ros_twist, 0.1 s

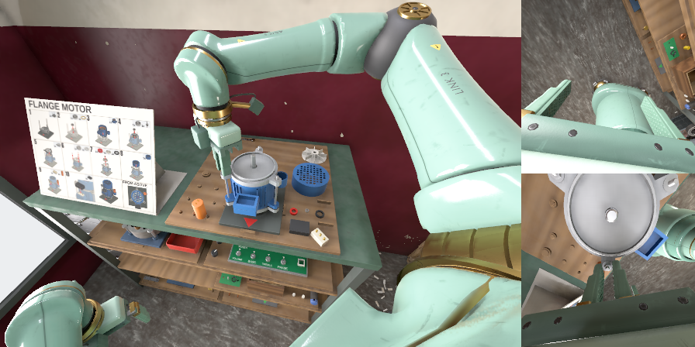R 481 -161 1039, 0 0 -100, -100 -4 0, 15. L 402 191 749, 0 0 -100, 0 -100 0, 110. Base. Head -34 43. Camera 157 -47 1325, 61 -41 -68, -56 -83 0

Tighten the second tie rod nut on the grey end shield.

right_twist: {linear: {x: 0.000, y: 0.001, z: 0.000}, angular: {x: -0.07, y: 0.04, z: 0.12}}
right_gripper: {position: 0.000}
left_twist: {linear: {x: 0.000, y: 0.000, z: 0.000}, angular: {x: 0.00, y: 0.00, z: 0.00}}
left_gripper: {position: 0.110}
cmd_vel: {linear: {x: 0.000, y: 0.000}, angular: {z: 0.00}}
head: {pan: 0.00, tilt: 0.00}
